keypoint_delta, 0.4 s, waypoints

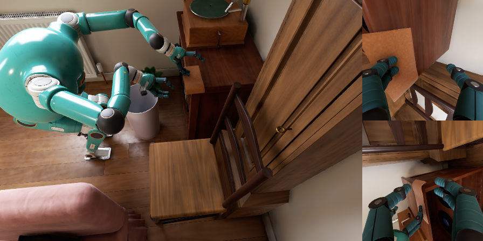R -58 740 661, 87 49 -7, -49 87 5, 48, tips 0 -33 145, 12 33 147, -12 32 147. L 73 717 812, 79 61 -2, 61 -79 -3, 100, tips 0 59 146, 12 -59 146, -12 -58 147. Camera 1502, 0 84 55, 100 0 0

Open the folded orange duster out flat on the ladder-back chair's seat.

R500500500503497500498505500t500500500i500500500m500500500 L502502526503496488498503494t500500500i500499500m500495500
